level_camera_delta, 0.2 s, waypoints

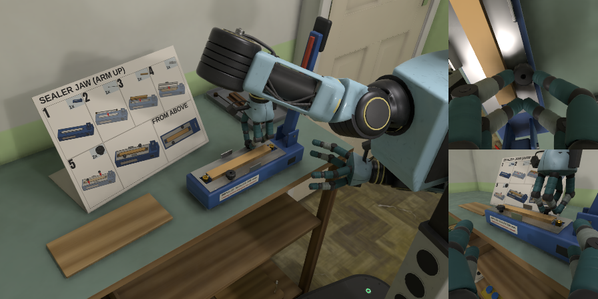R 259 665 803, -98 2 18, 18 -1 98, 112, tips 19 -66 131, 19 66 131, -19 66 131, -19 -66 131. L 113 672 908, 0 100 0, -38 0 93, 18, tips 19 17 130, 19 -17 131, -19 -6 127, -19 6 127. Base. Camera 757, 2 62 79, 100 -4 0

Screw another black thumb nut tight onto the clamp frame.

R500500500500500500500t500500500i500500500m500500500r500500500 L502500494501543500485t499485494i500524489m500510495r500490495 B500500500
